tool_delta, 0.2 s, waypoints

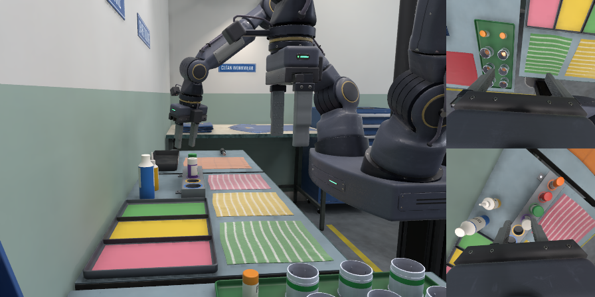R -117 149 1009, -15 98 14, 70 0 72, 44. L 99 57 504, 0 100 0, -11 0 99, 110. Base. Camera 291, 0 16 99, 100 0 0

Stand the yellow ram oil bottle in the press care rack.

R515477501506501471500 L500500500500500500500 B500500500
